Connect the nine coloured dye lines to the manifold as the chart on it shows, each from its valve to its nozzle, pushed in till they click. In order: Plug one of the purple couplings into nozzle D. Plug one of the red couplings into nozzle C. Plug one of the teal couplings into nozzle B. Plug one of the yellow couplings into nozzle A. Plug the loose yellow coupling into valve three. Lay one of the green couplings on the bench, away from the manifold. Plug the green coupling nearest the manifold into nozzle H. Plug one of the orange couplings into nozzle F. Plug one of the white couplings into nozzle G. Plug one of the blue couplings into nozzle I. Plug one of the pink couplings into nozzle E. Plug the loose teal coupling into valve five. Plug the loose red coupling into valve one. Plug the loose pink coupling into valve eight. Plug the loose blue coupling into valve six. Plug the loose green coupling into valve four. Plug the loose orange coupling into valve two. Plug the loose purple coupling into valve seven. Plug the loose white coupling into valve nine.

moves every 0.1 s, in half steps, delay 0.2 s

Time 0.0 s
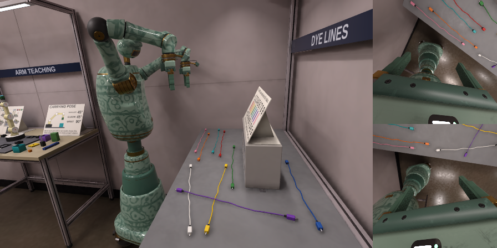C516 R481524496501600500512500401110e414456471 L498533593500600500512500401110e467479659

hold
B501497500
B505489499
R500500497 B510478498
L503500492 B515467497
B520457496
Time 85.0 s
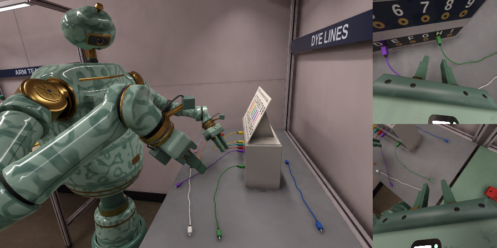C516 R504557354554578532552499415030e417545303 L538601476544578456429500430030e465554552

L464504545500538500500
L464504545500538500500
L462504544500538500500
L462506547499538502500
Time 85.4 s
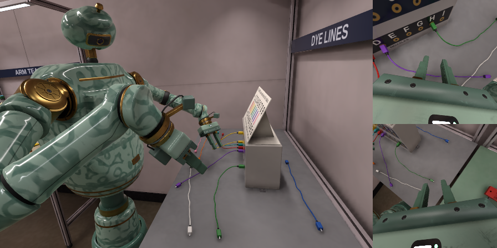C516 R504557354554578532552499415030e417545303 L531602485530579446413500451030e461541560

L464506545499538502500
L462510544500540500500
L461518546500540500500
L461524546500538500500
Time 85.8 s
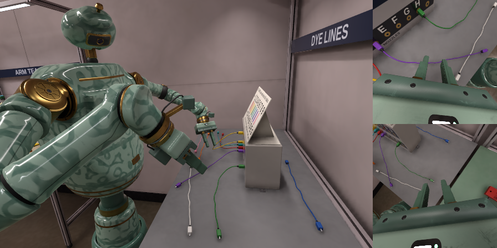C516 R504557354554578532552499415030e417545303 L524604493516578440404500474030e458534563

L462528544500538500500
L462532544500538500500
L461534546500538500500
L464532545500536500500
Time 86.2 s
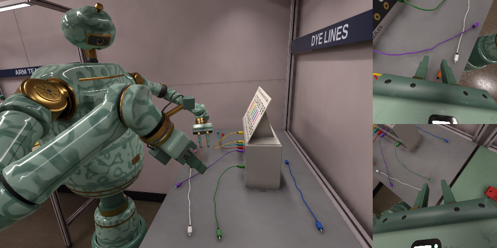C516 R504557354554578532552499415030e417545303 L515611504498578438400501504030e457534564

L470526537502530501500
L478518526502522501500
L488508513
L495502504500504500500
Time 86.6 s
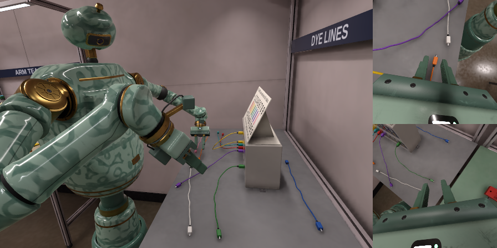C516 R504557354554578532552499415030e417545303 L510615511487578439403501522030e457537563

hold
hold
L500514497502498501500
L499530492
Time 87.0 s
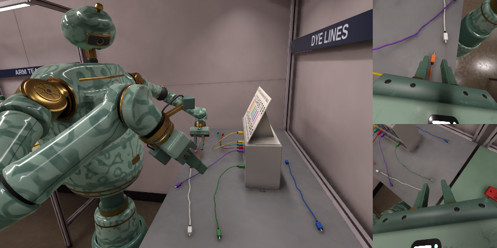C516 R504557353554578532552499415030e417545303 L509616511485578440403501524030e457537563

L498546486500496500500
L496552485500494500500
L497544488
L499528492503498500500
